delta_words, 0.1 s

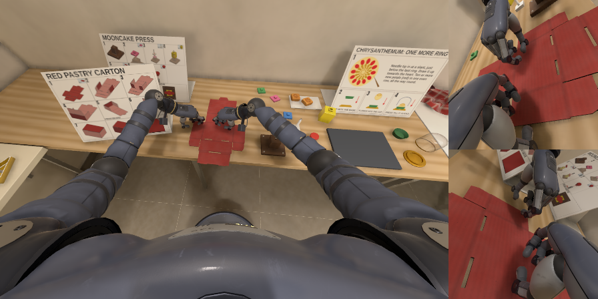R -10 601 474, -18 98 7, -91 -19 36, 7, tips 17 31 106, 18 63 108, 6 44 74, -10 40 66, -21 39 60. L -152 598 478, 9 100 2, -97 9 -23, 26, tips 16 -19 107, 16 -75 107, 6 -44 74, -10 -40 66, -22 -39 60. Base. Camera 613, 0 87 50, 100 0 0

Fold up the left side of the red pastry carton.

R down 17 away 1 tipaway 0 open 1t500500500i500500499m500500500r500500500l500500500 L right 3 down 15 away 1 tipaway 0 close 1t500500500i500501500m500500500r500500500l500500500
